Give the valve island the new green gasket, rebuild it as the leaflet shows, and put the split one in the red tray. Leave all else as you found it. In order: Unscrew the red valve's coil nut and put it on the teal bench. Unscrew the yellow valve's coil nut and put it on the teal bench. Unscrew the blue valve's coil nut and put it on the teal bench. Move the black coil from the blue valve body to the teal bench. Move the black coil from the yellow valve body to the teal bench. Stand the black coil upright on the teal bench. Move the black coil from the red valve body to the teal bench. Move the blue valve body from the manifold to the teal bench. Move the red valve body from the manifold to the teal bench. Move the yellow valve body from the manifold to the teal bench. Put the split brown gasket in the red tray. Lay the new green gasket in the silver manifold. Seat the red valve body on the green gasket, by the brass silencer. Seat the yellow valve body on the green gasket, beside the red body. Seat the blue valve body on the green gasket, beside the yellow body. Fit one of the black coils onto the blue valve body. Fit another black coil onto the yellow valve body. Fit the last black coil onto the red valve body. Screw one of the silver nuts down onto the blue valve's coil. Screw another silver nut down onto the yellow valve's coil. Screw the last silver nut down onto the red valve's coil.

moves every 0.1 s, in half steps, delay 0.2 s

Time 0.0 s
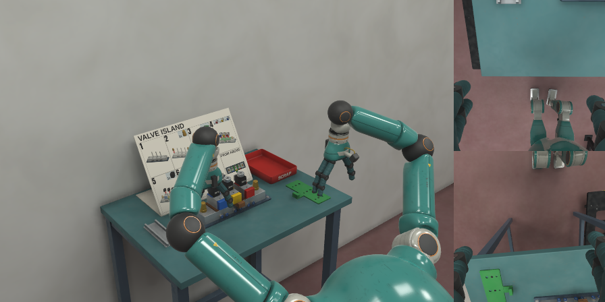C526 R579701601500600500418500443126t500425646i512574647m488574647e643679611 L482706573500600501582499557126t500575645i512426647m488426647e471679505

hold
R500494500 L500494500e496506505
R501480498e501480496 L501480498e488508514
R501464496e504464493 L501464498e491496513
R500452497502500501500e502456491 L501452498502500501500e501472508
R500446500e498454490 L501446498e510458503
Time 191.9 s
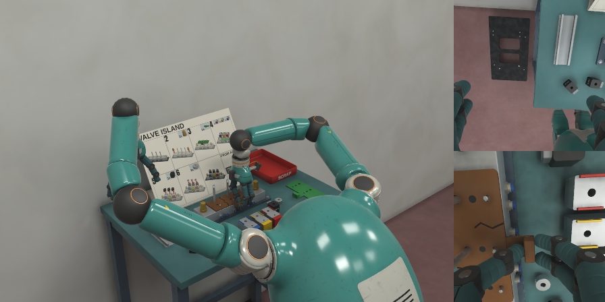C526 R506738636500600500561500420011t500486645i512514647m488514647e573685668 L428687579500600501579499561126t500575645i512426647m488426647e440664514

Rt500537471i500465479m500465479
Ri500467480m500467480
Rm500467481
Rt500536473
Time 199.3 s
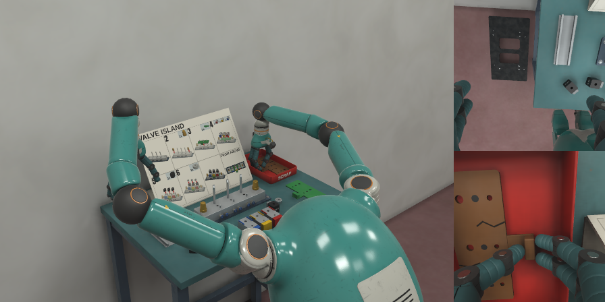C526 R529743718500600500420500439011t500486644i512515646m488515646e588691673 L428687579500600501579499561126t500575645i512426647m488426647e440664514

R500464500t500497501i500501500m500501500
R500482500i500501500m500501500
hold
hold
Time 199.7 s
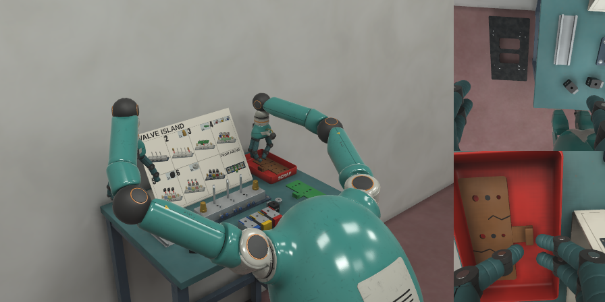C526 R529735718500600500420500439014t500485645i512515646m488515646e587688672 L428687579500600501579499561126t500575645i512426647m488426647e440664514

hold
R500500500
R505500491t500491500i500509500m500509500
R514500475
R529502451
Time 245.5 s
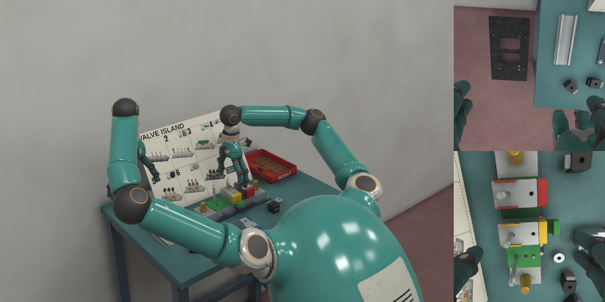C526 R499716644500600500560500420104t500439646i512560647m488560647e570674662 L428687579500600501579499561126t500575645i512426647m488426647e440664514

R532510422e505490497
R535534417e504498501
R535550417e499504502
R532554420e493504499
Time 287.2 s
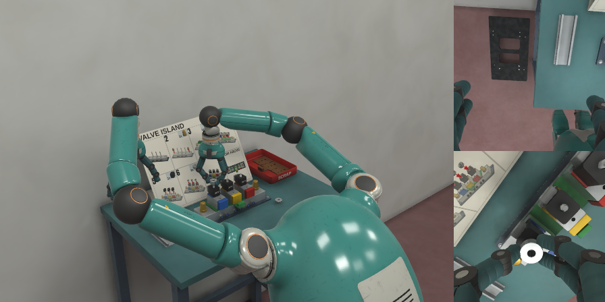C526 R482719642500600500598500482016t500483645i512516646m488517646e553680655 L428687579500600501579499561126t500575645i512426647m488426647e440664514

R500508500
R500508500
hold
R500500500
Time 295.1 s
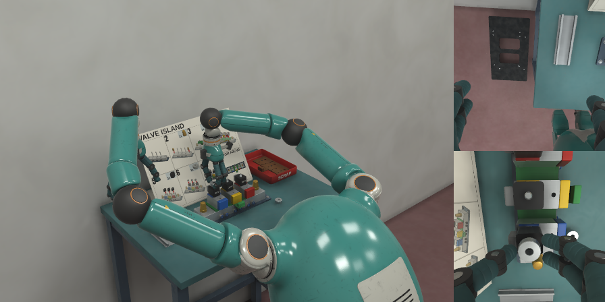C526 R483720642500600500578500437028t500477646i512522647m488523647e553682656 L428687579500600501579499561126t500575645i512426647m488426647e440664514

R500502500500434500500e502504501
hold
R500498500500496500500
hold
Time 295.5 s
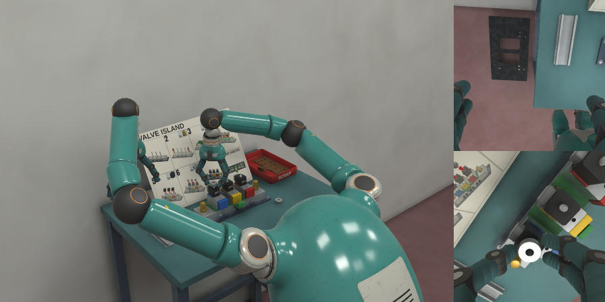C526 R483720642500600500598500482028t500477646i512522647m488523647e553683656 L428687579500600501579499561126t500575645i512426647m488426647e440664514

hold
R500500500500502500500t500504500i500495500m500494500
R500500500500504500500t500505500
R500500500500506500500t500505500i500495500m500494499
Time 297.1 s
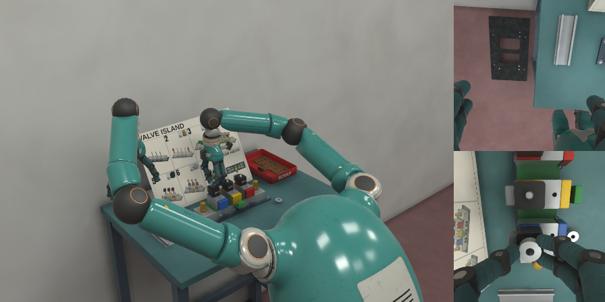C526 R483720642500600500555500417016t500482645i512516646m488515646e553682656 L428687579500600501579499561126t500575645i512426647m488426647e440664514

R500498497498610499500
R500500497498610499500e504484495
R500500497500612500500
R500498497500612500500
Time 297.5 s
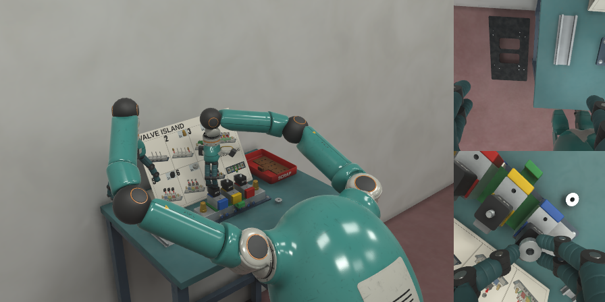C526 R483720642500600500466500406016t500482645i512515646m488515646e554678655 L428687579500600501579499561126t500575645i512426647m488426647e440664514

R500500497498610499500e502486494
R500500497498612499500
R500498497500612500500
R498500499500610500500e504480493
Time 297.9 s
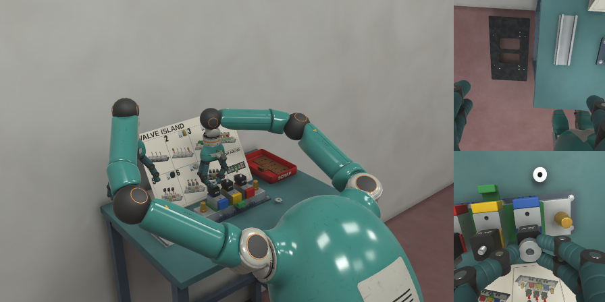C526 R483720642500600500407500463016t500482645i512515646m488515646e555675654 L428687579500600501579499561126t500575645i512426647m488426647e440664514

R497500497500612500500
R498500499500612500500
R498500499500612500500e504484493
R498500499500612500500
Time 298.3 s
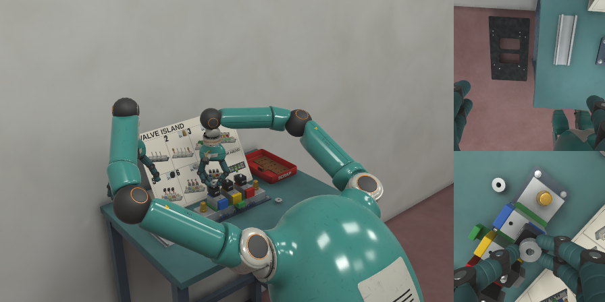C526 R483720642500600500406500534016t500482645i512515646m488515646e556672653 L428686579500600501579499561126t500575645i512426647m488426647e440664514

R498498499500610500500
R498500499500610500500e502480489
R497500500500612500500
R498500499500612500500e500480487
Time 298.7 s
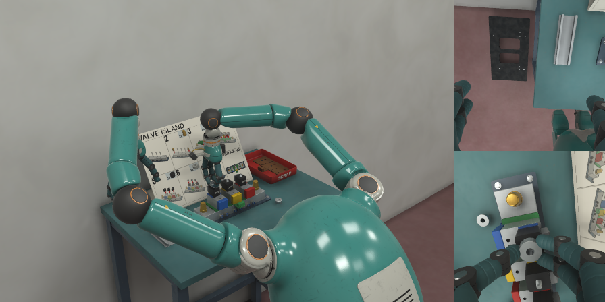C526 R483720642500600500461500592016t500482645i512516646m488515646e556669651 L428687579500600501579499561126t500575645i512426647m488426647e440664514

R500500500500610500500
R500500500500610500500e502478486
R500500500498604499500
R500500500500566500500
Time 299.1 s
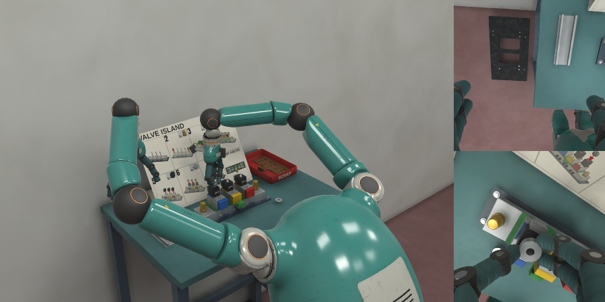C526 R483720642500600500542500591016t500482645i512516646m488515646e557665649 L428687579500600501579499561126t500575645i512426647m488426647e440664514

R500500500500524500500
hold
hold
R500500500500494500500t500508497i500495498m500495498
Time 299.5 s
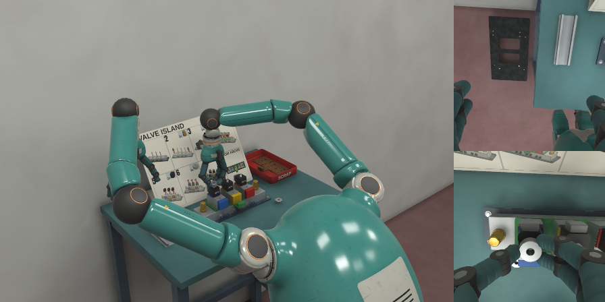C526 R483720642500600500574500567016t500482645i512516646m488515646e557662647 L428687579500600501579499561126t500575645i512426647m488426647e440664514

R500500500500484500500t500499500i500499500m500499500
R500500500500456500500t500498500i500501500m500501500
R500500500500428500500t500497500i500502500m500503500e499510507
R500500500500408500500t500498500i500503500m500503500
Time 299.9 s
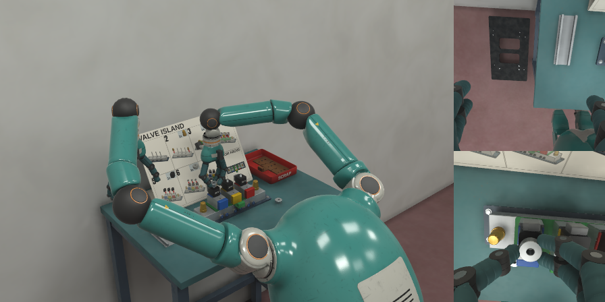C526 R483720642500600500563500578019t500480645i512517646m488516646e557664648 L428687579500600501579499561126t500575645i512426647m488426647e440664514

R500500500500396500500
R499500502499390502500i500501500e498518511
R499500502499388502500i500501500m500502500
R500500500502388501500t500499500i500501500m500502500
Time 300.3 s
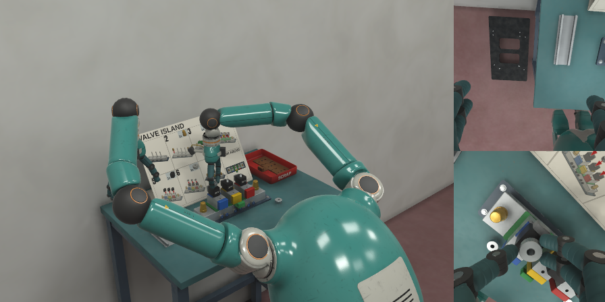C526 R483720642500600500493500600024t500479645i512520646m488519646e556667650 L428687579500600501579499561126t500575645i512426647m488426647e440664514

R502500501502388501500i500502500m500502500e498516509
R500500500500390500500t500499500
R500500500500390500500m500501500
R500500500500388500500e495514506
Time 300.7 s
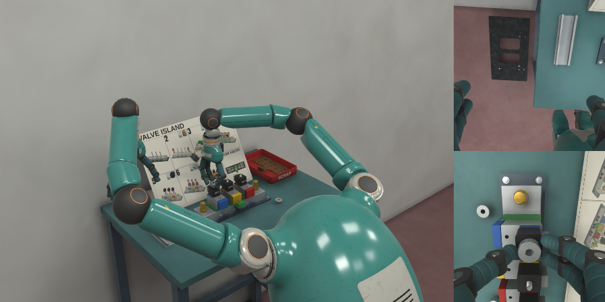C526 R483720642500600500428500569026t500478645i512521646m488521646e556670652 L428687579500600501579499561126t500575645i512426647m488426647e440664514

R500500500500388500500
R500500500500390500500
R500502500500390500500t500499500e496514505
R500500500499388502500
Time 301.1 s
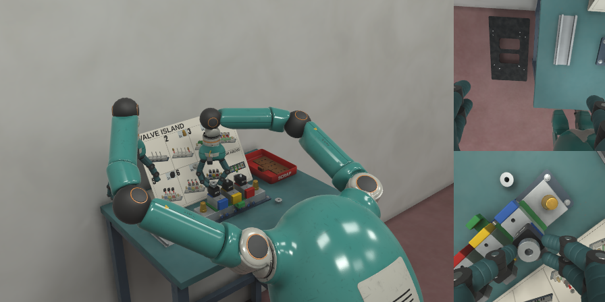C526 R483720642500600500400500493027t500478645i512522646m488522646e555674653 L428687579500600501579499561126t500575645i512426647m488426647e440664514

R500500500500388500500
R500502500502390501500e496514505
R500500500502390501500
R500500500500388500500e499506502
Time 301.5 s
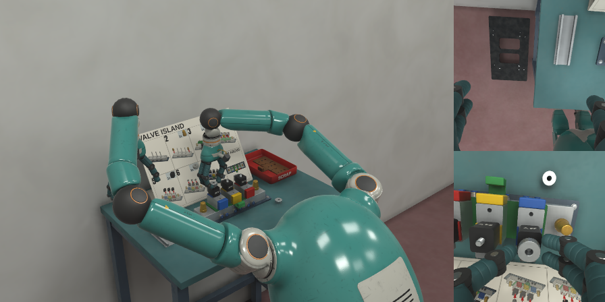C526 R483721642500600500446500416028t500477645i512522646m488522646e554678655 L428687579500600501579499561126t500575645i512426647m488426647e440664514

R500500500500388500500
R500498500500388500500
R500500500500388500500
R500502500500390500500e496510502
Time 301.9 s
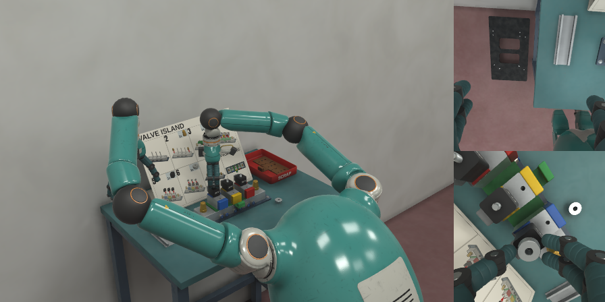C526 R483720642500600500527500404028t500477645i512522646m488522646e553680655 L428687579500600501579499561126t500575645i512426647m488426647e440664514

R500500500502390501500
R500500500500388503500
R500502500499396502500e497510503
R500500500500436500500
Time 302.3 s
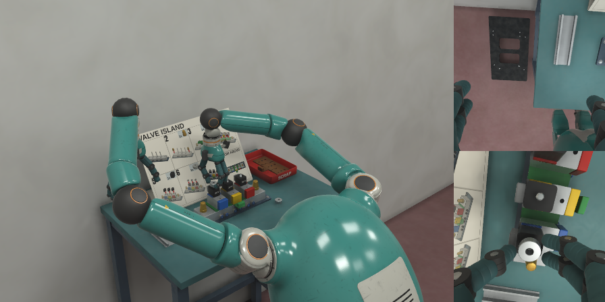C526 R483720642500600500589500455028t500477645i512522646m488522646e553683656 L428687579500600501579499561126t500575645i512426647m488426647e440664514

R500498500500476500500
hold
hold
R500502500500504500500t500503500i500497500m500497500
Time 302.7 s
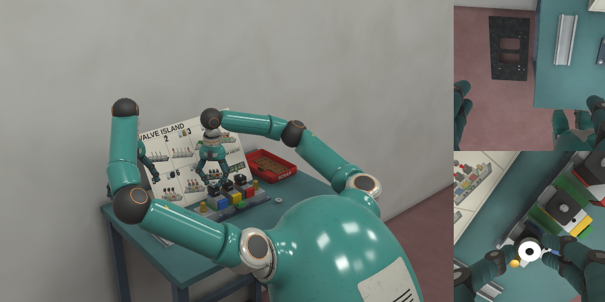C526 R483720642500600500598500483028t500477645i512522646m488522646e553684656 L428687579500600501579499561126t500575645i512426647m488426647e440664514

Rt500504500i500496500m500496500
R500500500500504500500t500504500
R500500500500506500500t500504500i500496500m500496500
R500500500500506500500t500499500i500496500m500496500
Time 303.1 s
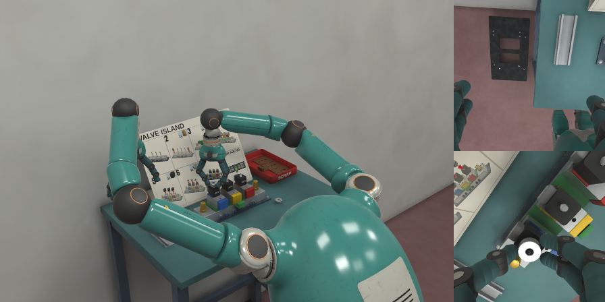C526 R483721642500600500598500481023t500479645i512519646m488519646e553684656 L428687579500600501579499561126t500575645i512426647m488426647e440664514

R500500500500506500500t500501500i500501500m500501500
R500500500500510500500t500506498i500497499m500497499
R500500500500518500500t500513495i500493497m500493497
R500500500501538498500t500516494i500489496m500489496
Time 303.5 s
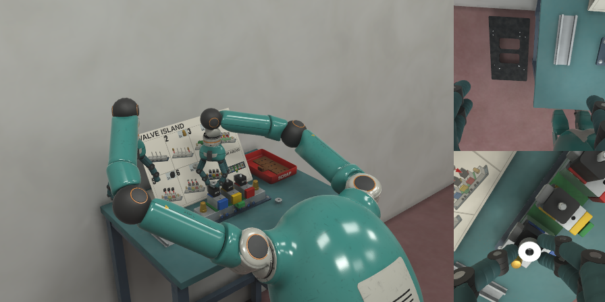C526 R483721642500600500597500475020t500480645i512517646m488517646e553684656 L428687579500600501579499561126t500575645i512426647m488426647e440664514

R500498500501558498500e501488496
R501498498500582500500
R501498498500602500500i500489496m500490496
R501498498498610499500e503488497
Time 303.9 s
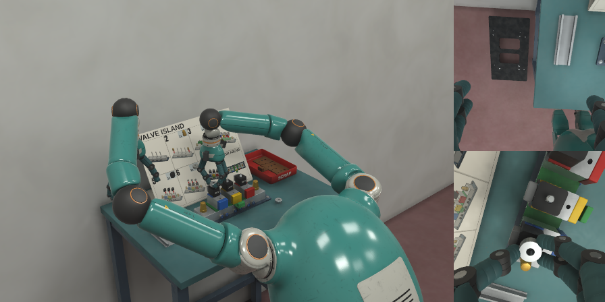C526 R482721642500600501578500437016t500482645i512516646m488515646e553682656 L428687579500600501579499561126t500575645i512426647m488426647e440664514

R501498498498610499500t500515494i500490497
R501498498500610500500
R501498498500612500500e505484497
R500498497500612500500
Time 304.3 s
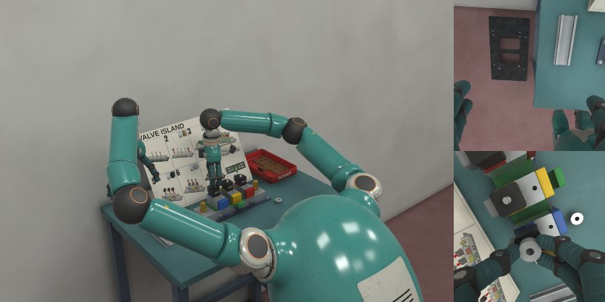C526 R483721642500600500507500400016t500482645i512516646m488515645e553680655 L428687579500600501579499561126t500575645i512426647m488426647e440664514

R500498497500612500500
R500498497498610499500e502484494
R500498497498610499500
R500498497500612500500
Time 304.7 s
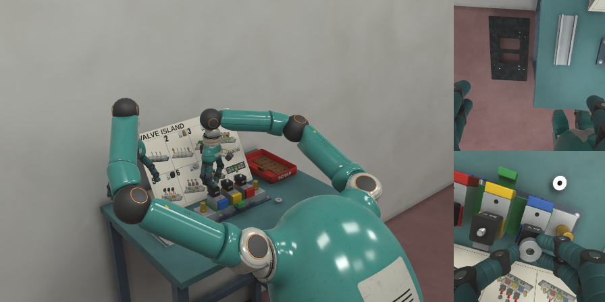C526 R483721642501600500431500428016t500482645i512515646m488515645e554677654 L428687579500600501579499561126t500575645i512426647m488426647e440664514

R500498497500612500500e505482494
R498498496500612500500
R497498497500612500500
R497500497500610500500e504484493
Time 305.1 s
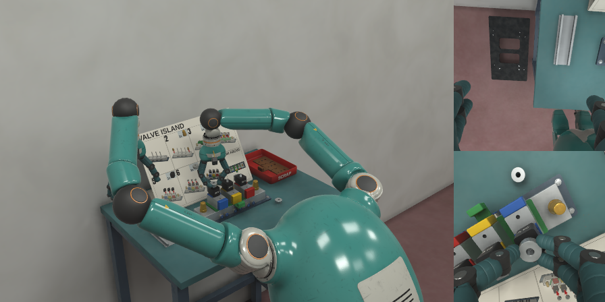C526 R483721642501600500400501493016t500482645i512516646m488515645e555675654 L428687579500600501579499561126t500575645i512426647m488426647e440664514

R498498499500610500500
R498498499500612500500e505480491
R498500499500612500500
R498498499500612500500
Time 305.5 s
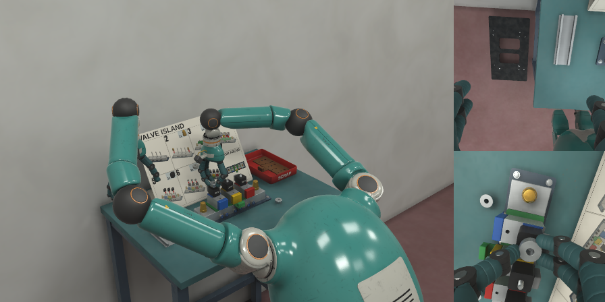C526 R483721642500600500427500569016t500482645i512515646m488515645e556671652 L428687579500600501579499561126t500575645i512426647m488426647e440664514

R498498499500612500500e503478487
R497500500500612500500
R497500500500612500500
R499500502500610500500e502478486
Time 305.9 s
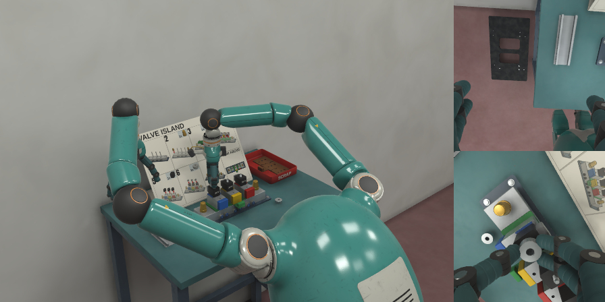C526 R483721642500600500503500600016t500482645i512516646m488515645e557667650 L428687579500600501579499561126t500575645i512426647m488426647e440664514

R500500500501604498500
R500500500501566498500
hold
hold
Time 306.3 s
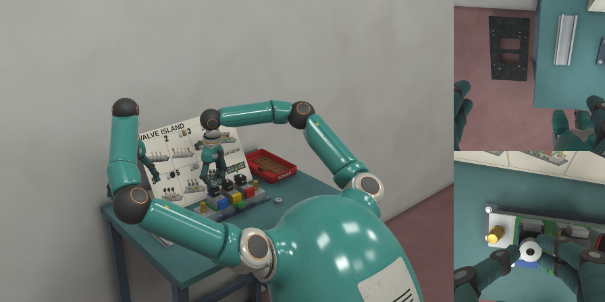C526 R483721642500600500571500570016t500482645i512516646m488515645e557663647 L428687579500600501579499561126t500575645i512426647m488426647e440664514

hold
R500498500500494500500t500507497i500494498m500495498
R500498500500484500500t500499500i500499500m500499500
R500500500499458502500t500498500i500501500m500501500
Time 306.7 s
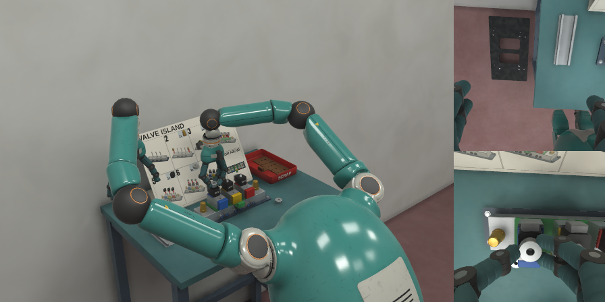C526 R483721642500600500574500568016t500482645i512516646m488515645e557663647 L428687579500600501579499561126t500575645i512426647m488426647e440664514

R500500500499430502500t500498500i500503500m500503500
R500500500500406500500t500498500m500503500e498514509
R500500500500394500500
R500500500500390500500i500502500
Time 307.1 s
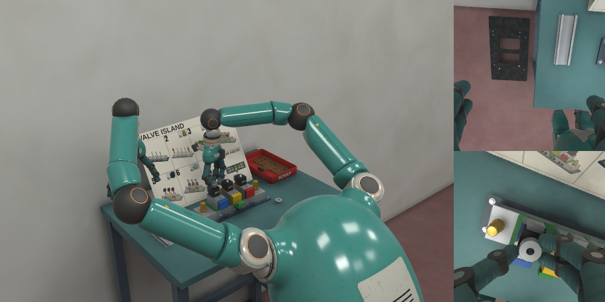C526 R483721642500600500533500594022t500479645i512519646m488518646e557665649 L428687579500600501579499561126t500575645i512426647m488426647e440664514

R500500503500390500500t500499500i500502500m500502500e497518510
R499500502500390500500
R498500499500388500500e498514506
R500500500500388500500t500499500i500501500m500501500
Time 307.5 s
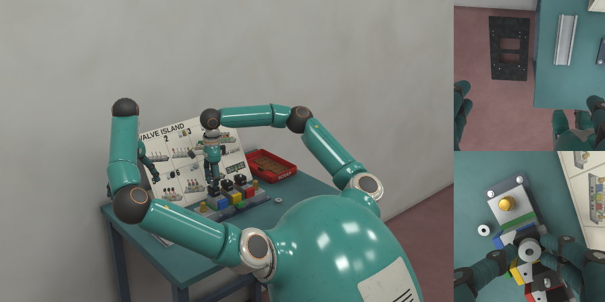C526 R483720642500600500453500588025t500478645i512521646m488520646e556670651 L428686579500600501579499561126t500575645i512426647m488426647e440664514

R501500498499388502500
R500500500499390502500m500501500e498518509
R500500500502390501500m500501501
R500500500502388501500e496512505
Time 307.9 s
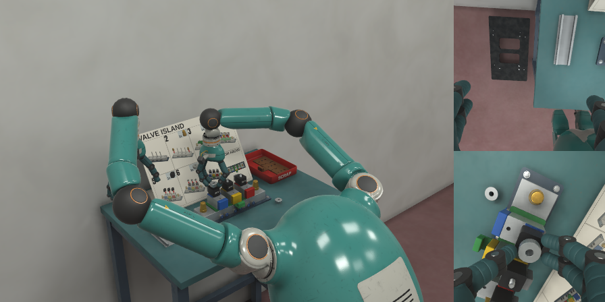C526 R483721642500600499406500534027t500477645i512521646m488521646e555673653 L428687579500600501579499561126t500575645i512426647m488426647e440664514

R500502500500388500500
R500500500500388500500
R500500500500390500500e497510503
R500500500500390500500
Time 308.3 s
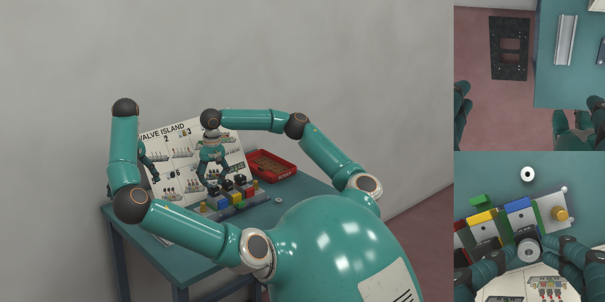C526 R483721642500600500417500444028t500477645i512522646m488522647e554677654 L428687579500600501579499561126t500575645i512426647m488426647e440664514

R500500500502388501500
R500500500500388500500e497514503
R499498502500388500500
R500500500500390500500
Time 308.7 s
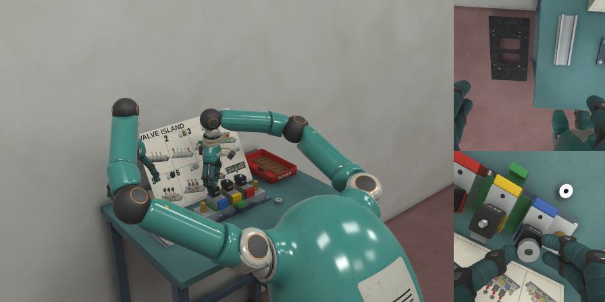C526 R483721642500600500485500401028t500477645i512522646m488522647e554679655 L428687579500600501579499561126t500575645i512426647m488426647e440664514

R500502500502390501500e497508503
R500500500500388503500
R500498500499388502500
R502500501500388500500e496510502
